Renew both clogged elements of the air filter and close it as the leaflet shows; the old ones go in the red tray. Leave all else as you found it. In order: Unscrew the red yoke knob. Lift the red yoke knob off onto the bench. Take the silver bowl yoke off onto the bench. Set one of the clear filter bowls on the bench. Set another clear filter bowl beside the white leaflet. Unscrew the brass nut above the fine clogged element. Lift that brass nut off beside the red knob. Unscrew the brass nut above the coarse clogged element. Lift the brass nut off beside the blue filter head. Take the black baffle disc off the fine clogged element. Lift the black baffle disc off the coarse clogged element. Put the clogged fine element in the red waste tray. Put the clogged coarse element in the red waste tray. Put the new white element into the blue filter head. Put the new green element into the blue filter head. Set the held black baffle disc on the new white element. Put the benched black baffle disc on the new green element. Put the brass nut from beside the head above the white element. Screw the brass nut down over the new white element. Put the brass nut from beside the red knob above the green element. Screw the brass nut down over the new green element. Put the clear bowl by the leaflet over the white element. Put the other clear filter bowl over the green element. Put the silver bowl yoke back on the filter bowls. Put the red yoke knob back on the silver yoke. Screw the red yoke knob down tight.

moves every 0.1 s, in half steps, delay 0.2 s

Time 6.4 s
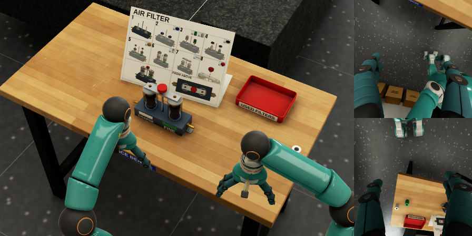C551 R551813433500600500403500523126t500425646i512574647m488574647e612791409 L463813461500600500597500478126t500575645i512426647m488426647e441791400

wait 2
R500502500e504496501 L500502500e496496499
Re506492502 Le492490498
Re508488501 Le489486496
Re510484501 Le487482496
R499502502e512480502 Le485478495
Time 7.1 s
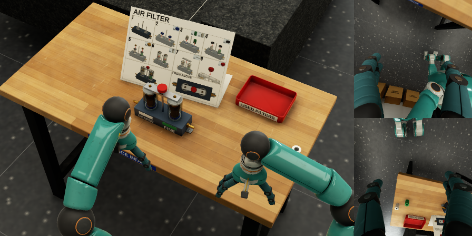C551 R551813433500600500403500523126t500425646i512574647m488574647e613789410 L463813461500600500597500477126t500575645i512426647m488426647e439789399

Re514478502 Le483476495
Re514476502 Le482474496
Re515474500 Le483472495
Re513474500 L500502500e483472495
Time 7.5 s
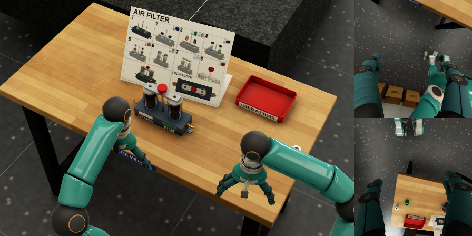C551 R551813433500600500403500523126t500425646i512574647m488574647e615784410 L463813461500600500597500478126t500575645i512426647m488426647e436784398

Re512474502 Le484472497
Re512474502 Le484472497
Re511474499 Le486474498
R501500498e509476499 L500500500e489476496
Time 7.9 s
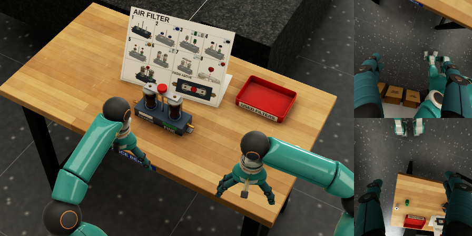C551 R550813433500600500403500523126t500425646i512574647m488574647e618778410 L463813461500600500597500478126t500575645i512426647m488426647e432778397

Re506480500 Le490478497
R500498500e504482499 L500498500e492480498
Re504486499 L500498500e494486498
Le496490499
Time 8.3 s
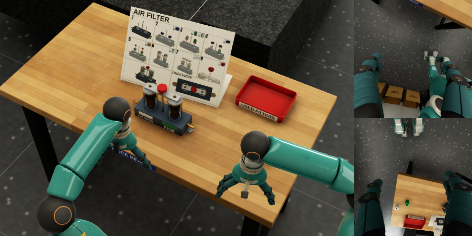C551 R551813433500600500403500523126t500425646i512574647m488574647e619774410 L463813461500600500597500478126t500575645i512426647m488426647e430773397

hold
hold
hold
hold
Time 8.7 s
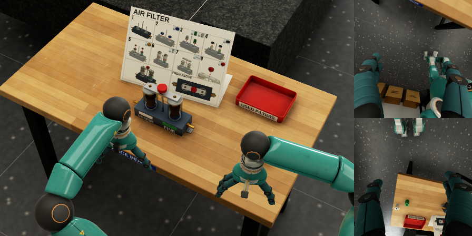C551 R551813433500600500403500523126t500425646i512574647m488574647e619773410 L463813461500600500597500478126t500575645i512426647m488426647e430772397

hold
B501502499
B503505499
B505508498
B507510497
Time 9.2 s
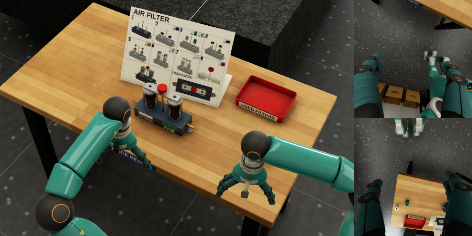C551 R550813433500600500403500523126t500425646i512574647m488574647e619773411 L463813461500600500597500477126t500575645i512426647m488426647e429772397

B508512496
B509515495
B511517494
B513520494
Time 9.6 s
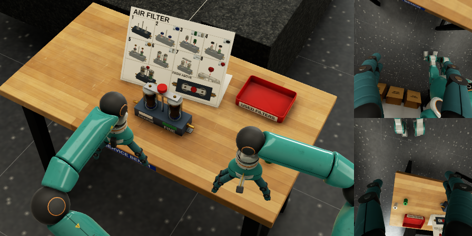C551 R547813438500600500403500524126t500425646i512574647m488574647e615773414 L460813467500600500597500476126t500575645i512426647m488426647e426772403

B514522494
B515524493
B517526492
B518528491
